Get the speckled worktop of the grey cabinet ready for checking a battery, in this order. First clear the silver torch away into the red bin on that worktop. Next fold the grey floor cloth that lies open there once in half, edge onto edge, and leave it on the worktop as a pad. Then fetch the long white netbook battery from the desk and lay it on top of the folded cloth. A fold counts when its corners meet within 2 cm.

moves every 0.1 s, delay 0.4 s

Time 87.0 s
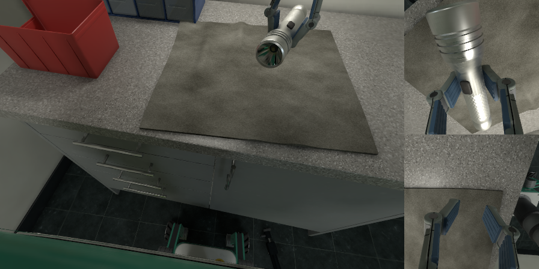C558 R595554314500600500470500405034e634473242 L535548331500600500414500551025e454482306 E508557

hold
hold
hold
hold
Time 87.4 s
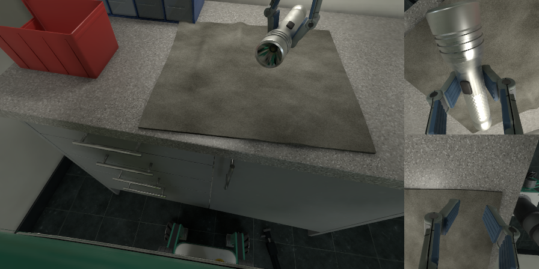C558 R595554314499600500470500405034e633473243 L534548331499600500414499551025e453482307 E508557

E501499
E506487
E516465
E524447
E524448
hold
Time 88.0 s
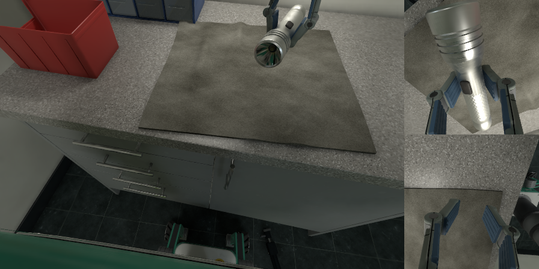C557 R595554314500600500470500405034e633473243 L534548331500600500414500551025e453482307 E508557

hold
hold
hold
hold
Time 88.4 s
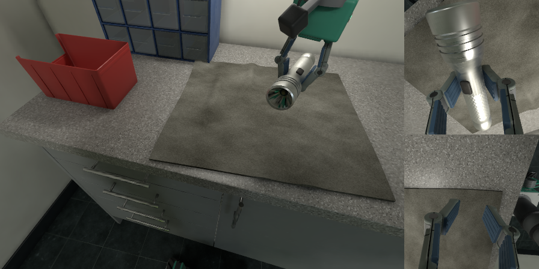C546 R601558303500600500461500408034e634477228 L543552325500600500419500558025e460486308 E513546

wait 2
L493498501500502500500
L486498504500504500500
L476498510500506500500
L466497514500508500500
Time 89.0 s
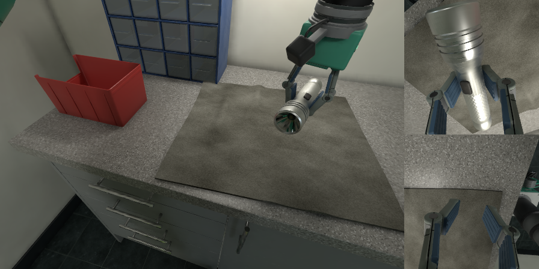C544 R603559301500600500460500408034e634478226 L544553324500600500420500560025e461486308 E514544

L458497518500511500500e464502514
L453497520500513500500e460505515
L451498520499513500500e459505512
L451498520499513500500e460505509
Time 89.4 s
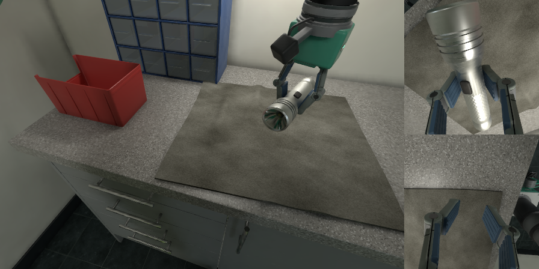C544 R603559301499600500460500408034e633478226 L537553327499600500424499565025e452485311 E514544

L451498521500513501500e460507507
L451498521500513501500e461509506
L452498520500513501500e462509504
L452498520500513500500e462510502
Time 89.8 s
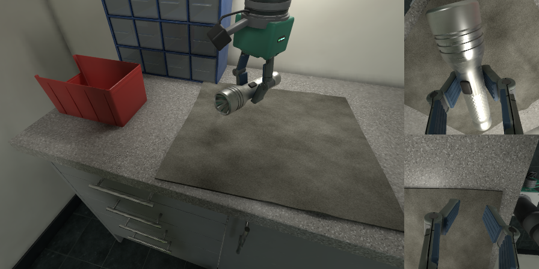C544 R603559301500600500460500408034e634478226 L518552336500600500438500578025e433486316 E514544

L452498520500513500500e463511500
L451498521500513501500e465512499
L451498521500513501500
L452498521500514500500
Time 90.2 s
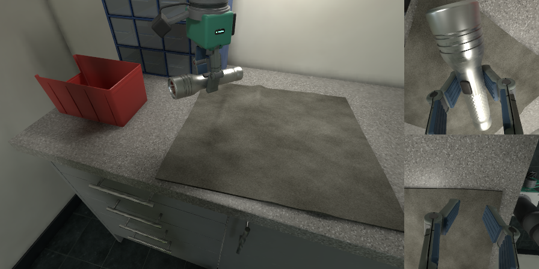C544 R603559301500600500460500408034e634478225 L497552345500600500455500589025e414490317 E514544

L452498520500514500500
L451498520501513501500e471514495
L451498521501513501500e473515495
L452498521500513500500e476514494
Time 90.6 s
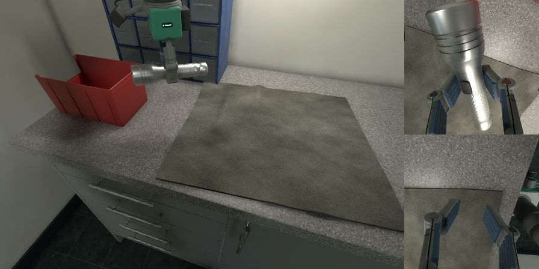C544 R603559300500600500460500408034e634478225 L477553354500600500474500596025e399495315 E514544

L452497520500513500500e479512494
L452498520500513501500e482511494
L452498520500513501500e485510495
L453498520500513500500e487510496
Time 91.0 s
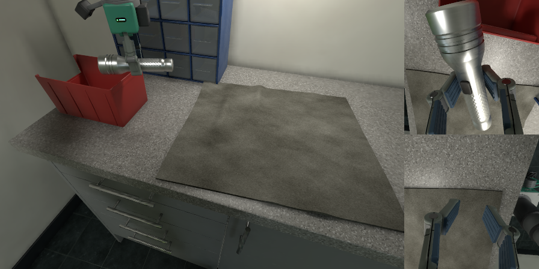C544 R603559300500600500460500408034e635478225 L456552364500600500494500600025e386501312 E514544

L458498518501512500500e490509497
L465498515501510501500
L475497510501507501500
L485497506500505500500
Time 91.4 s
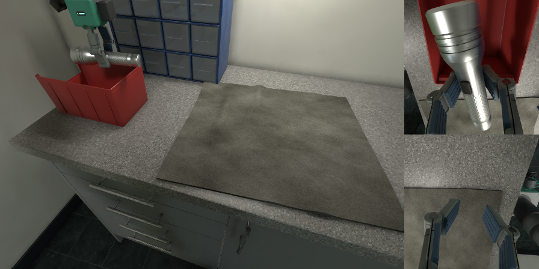C544 R603558300500600500460500408034e635478225 L435552373500600499514501599025e378505309 E514544

L494497502
hold
L501497498501500501500
L501497498
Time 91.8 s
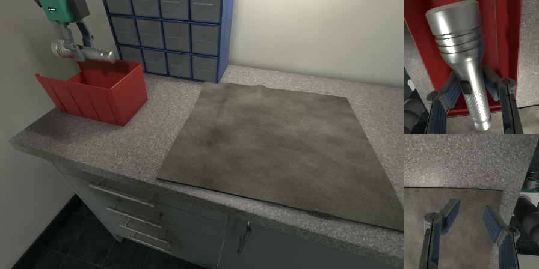C544 R603558300500600500460500408034e635478225 L421552379501600500527500596025e375507307 E514544

hold
hold
hold
L502497498
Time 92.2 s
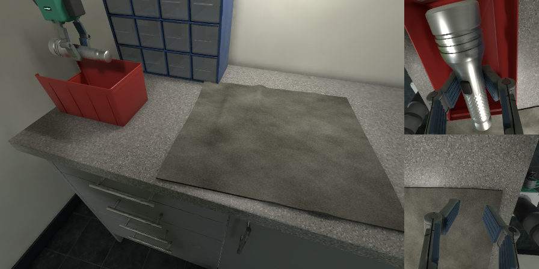C544 R603558300500600500460500408034e635478225 L420552379500600500528500596025e375507307 E514544

L503497498
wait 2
L501497499
hold
L501499498
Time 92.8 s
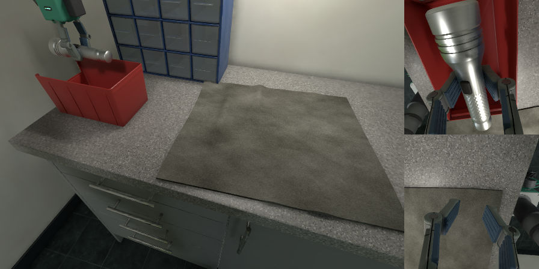C544 R603558300500600500460500408034e635478225 L421552379500600500528500596025e376507308 E514544

L501504498
L500512498
L500521498
L500529498
L500536497e496517504
L500539497
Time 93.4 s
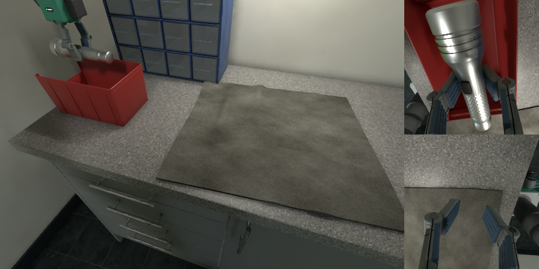C544 R603558300500600500460500408034e635478225 L421554379500600500528500596025e375508308 E514544

L500538497
L501534497
L501529498
L501523498
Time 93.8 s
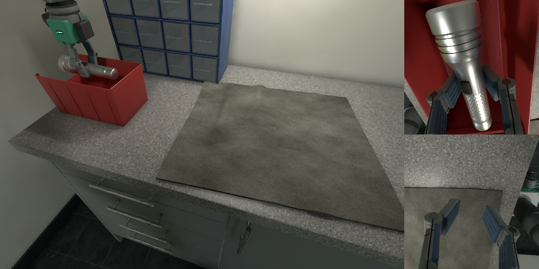C544 R603558301500600500460500408034e635478225 L421569379500600500528500596025e373514308 E514544

L500517498
L500512498500500500525e501508503
L501506499
L501502499
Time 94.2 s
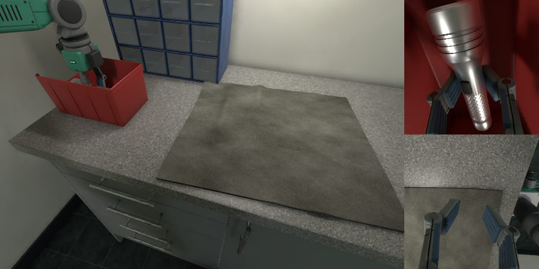C544 R603558300500600500460500408034e635478225 L421584379500600500528500596025e373518309 E514544

L501500499
hold
hold
hold
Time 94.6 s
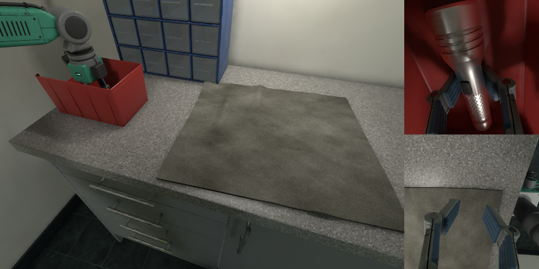C544 R603558300500600500460500408034e635478225 L421589379500600500528500596038e373520310 E514544

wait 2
R498502496500499500500 L500491499
R495506493500498500500 L500483499
R491512489501496500500 L501472498
R488517485502495500500 L501462498
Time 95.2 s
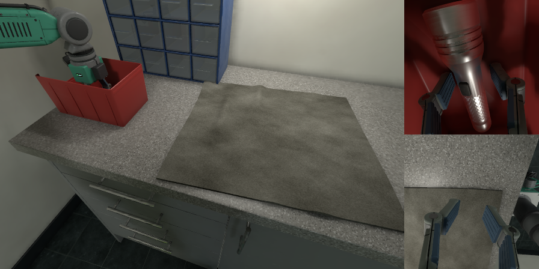C544 R603558301500600500460500408034e635478225 L421590379500600500528500596050e373520310 E514544

R484522480502494500500 L501452499e503487498
R483524479501493499500 L501447498
R484523480501493499500 L504450494500500500500
R486519483501493500500 L509457490
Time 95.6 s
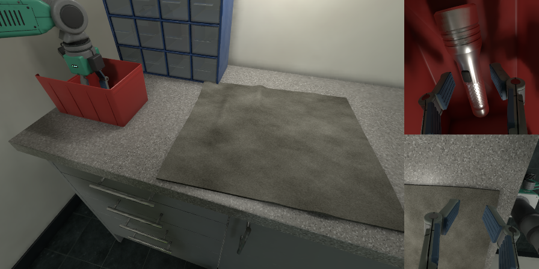C544 R599564296500600501465501406034e635478225 L421579379500600500528500596050e373516309 E514544

R490513487501495500500 L518470481
R494508491e501503505 L526481473500499500500e502492498
R497504495500499501500 L533491466e501496499
L537498462500499500500
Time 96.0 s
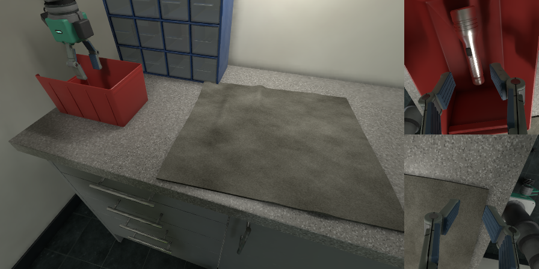C544 R592574289501600503475503403034e635478226 L423559377501600500528500596050e373509307 E514544

L539501460501499500500
L539502459
L539502459e510493505
L539502460500499499500e513493507
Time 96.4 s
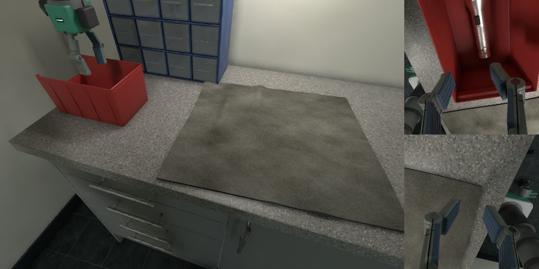C544 R591577287500600503477503403034e635479227 L436554363500600501527499596050e373506305 E514544

L538506460e516493508
L537509460500499499495
L535514460
L532519461500499499490
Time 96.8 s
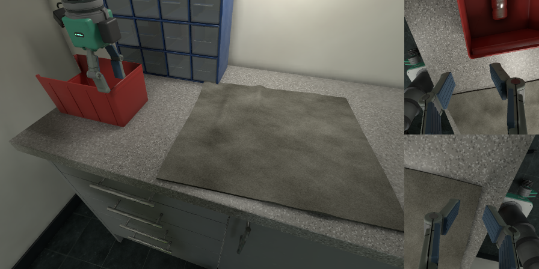C544 R591577287500600503477503403034e635479227 L453556347500600502526498597050e377502307 E514544

L530526462e523498513
L528529463500499499497e526501515
L525526467500499499500e526501514
L521522471
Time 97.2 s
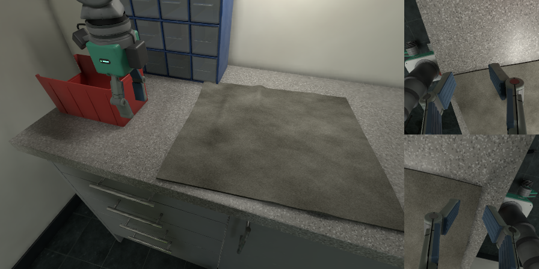C544 R591577287500600503477503403034e635479227 L467562330500600503525497597040e385498310 E514544

L515516479
L509510486
L504504493
hold
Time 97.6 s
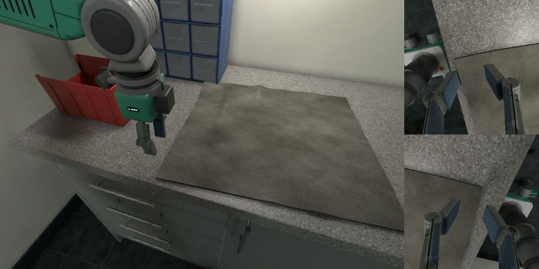C544 R591577287500600503477503403034e635479227 L478574316500600504523496597037e396497316 E514544

hold
hold
hold
L498499500
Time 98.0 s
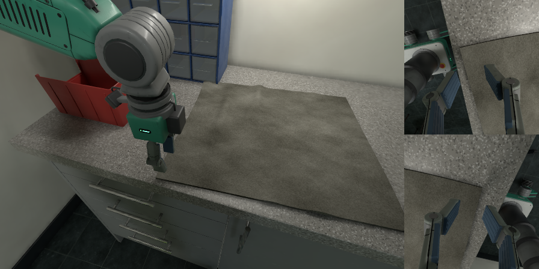C544 R590577287500600503477503403034e635479227 L481577313501600503523497597037e400497317 E514544

L497499500
hold
hold
L499499499
hold
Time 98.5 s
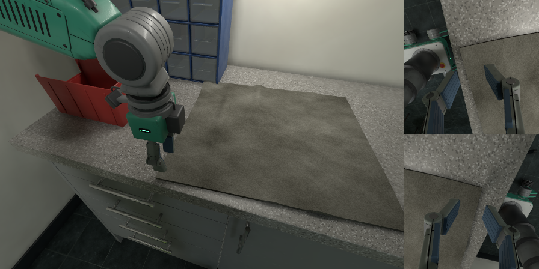C544 R590577287500600503477503403034e635479227 L480577313501600503523497597037e399497317 E514544

R498501499 L499502499
R498506499 L499507498
R498513498 L498513498500499500500
R497519498 L498519498e503511507
R496521498 L498522498e504513508
R497521499 L499522497e505512508
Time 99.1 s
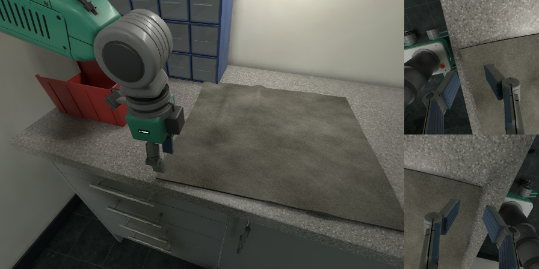C544 R590578287500600503477503403034e635479229 L480578313501600503523497597037e400498317 E514544

R498517499 L499517497
R499512499 L499511498
R499506499 L499506499
R499504499 L499504499500500500497
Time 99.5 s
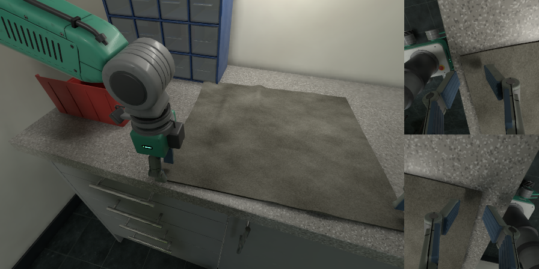C544 R589587286500600503477503403034e634480235 L480588312501600503523497597037e401502320 E514544

L499505499500500500500
hold
L499504500499500500496
L499504500
